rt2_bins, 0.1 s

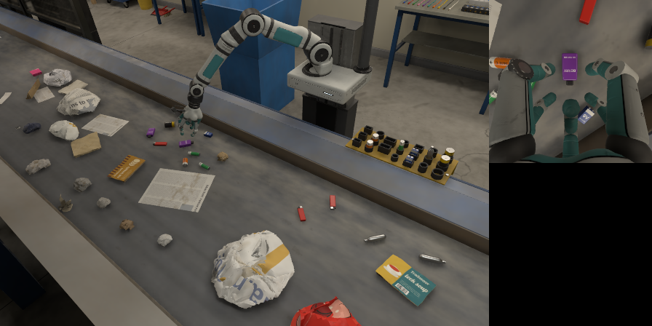R 582 -441 90, 24 -19 -95, -97 1 -25, 55, tips 0 -51 146, 48 -16 147, 20 28 147, 13 -17 93, -33 -11 147. Base. Camera 1488 843 1189, -53 -53 -66, -65 76 -8

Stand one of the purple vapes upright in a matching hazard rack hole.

0 131 125 121 128 128 128 166 128 128 128 128 128 128 128 128 128 128 128 128 128 128 128 128 128 128
